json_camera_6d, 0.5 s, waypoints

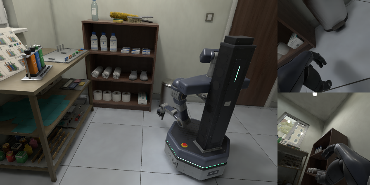R 495 -29 1772, -99 10 8, -12 -97 -19, 53, tips 14 13 124, 24 81 125, 6 81 125, -10 40 66, -22 39 60. L 254 277 1902, -5 89 45, 12 45 -89, 47, tips 15 -16 124, 24 -78 125, 6 -78 125, -10 -41 66, -21 -39 59. Base. Camera 1199, 5 -89 -45
{"right": {"position": [0.495, -0.029, 1.772], "rotation": [-0.054, 0.199, -0.979, -0.115, -0.975, -0.192], "gripper": 0.053, "thumb": [0.014, 0.013, 0.124], "index": [0.024, 0.081, 0.125], "middle": [0.006, 0.081, 0.125], "ring": [-0.010, 0.040, 0.066], "little": [-0.022, 0.039, 0.060]}, "left": {"position": [0.254, 0.277, 1.902], "rotation": [0.991, -0.012, 0.132, 0.123, 0.448, -0.886], "gripper": 0.047, "thumb": [0.015, -0.016, 0.124], "index": [0.024, -0.078, 0.125], "middle": [0.006, -0.078, 0.125], "ring": [-0.010, -0.041, 0.066], "little": [-0.021, -0.039, 0.059]}, "base": [0.000, 0.000, 0.000]}

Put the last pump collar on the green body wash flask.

{"right": {"position": [0.495, -0.029, 1.772], "rotation": [-0.054, 0.200, -0.978, -0.116, -0.974, -0.193], "gripper": 0.053, "thumb": [0.014, 0.013, 0.124], "index": [0.024, 0.081, 0.125], "middle": [0.006, 0.081, 0.125], "ring": [-0.010, 0.041, 0.066], "little": [-0.021, 0.040, 0.059]}, "left": {"position": [0.254, 0.277, 1.901], "rotation": [0.991, -0.011, 0.133, 0.124, 0.448, -0.885], "gripper": 0.047, "thumb": [0.015, -0.016, 0.124], "index": [0.024, -0.078, 0.126], "middle": [0.006, -0.078, 0.125], "ring": [-0.010, -0.041, 0.066], "little": [-0.021, -0.039, 0.060]}, "base": [-0.014, -0.074, -0.305]}
